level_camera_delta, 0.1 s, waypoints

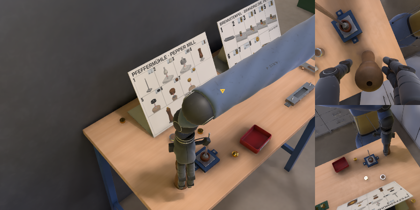R 74 940 568, 0 100 -1, 14 -1 -99, 87, tips 0 -55 184, 15 54 186, -15 54 185. Base. Camera 1034, -1 73 68, 100 1 0

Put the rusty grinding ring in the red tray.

R500499500500501500563t500465493i500528495m500528495 B500500500
